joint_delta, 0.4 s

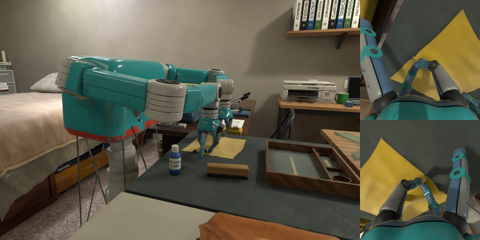R joints 83 27 -73 99 81 -90 -87, 410 -28 797, 0 -1 -100, -99 10 0, 0, tips 0 -5 124, 81 0 120, 0 9 124, -77 0 121. L joints 77 53 -72 112 -96 86 70, 424 177 799, 0 0 -100, 100 -9 0, 0, tips 0 3 124, 95 0 109, 0 -9 124, -95 0 109. Torso joints 332. Base. Camera 589 -802 1095, -34 91 -23, 93 36 0

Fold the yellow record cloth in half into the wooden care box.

Rt500511494i499500500m500486492r501500501 L498500499504498499498517t500512500i501500500m500493500r500500499 B500500500
